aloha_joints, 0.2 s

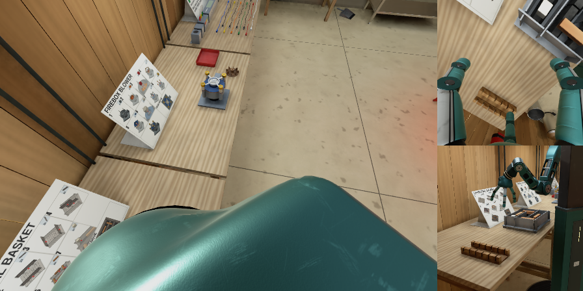R joints -104 17 115 -43 -102 -137, 73 408 228, 10 9 -99, -76 -63 -13, 148, tips 0 -85 152, 73 42 152, -73 42 152. Torso joints 837. Base. Camera 79 -45 856, 38 -35 -86, -67 -74 0
[-1.810, 0.302, 2.012, -0.746, -1.786, -2.392, 1.00, 0.000, -0.085, 0.152, 0.073, 0.042, 0.152, -0.073, 0.042, 0.152, 0.837, 0.000, 0.000, 0.000]

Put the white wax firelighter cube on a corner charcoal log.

[-1.826, 0.324, 1.986, -0.756, -1.780, -2.385, 1.00, 0.000, -0.084, 0.153, 0.073, 0.042, 0.152, -0.073, 0.042, 0.152, 0.837, 0.000, 0.000, 0.000]
